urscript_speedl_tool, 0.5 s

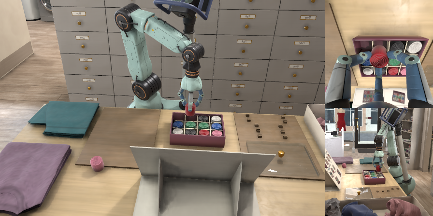R 122 700 1167, -1 100 -1, 81 0 -58, 41, tips 0 -28 146, 25 15 146, -25 14 146. Base. Camera 822, 0 52 85, 100 1 0

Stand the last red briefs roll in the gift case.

speedl(in_tool([0.007, 0.004, 0.054, 0.00, 0.00, 0.00]), a=5)
rq_move(207)
set_thumb([0.000, 0.000, 0.000])
set_index([0.000, 0.000, 0.000])
set_middle([0.000, 0.000, 0.000])
set_base([0.000, 0.000, 0.000])
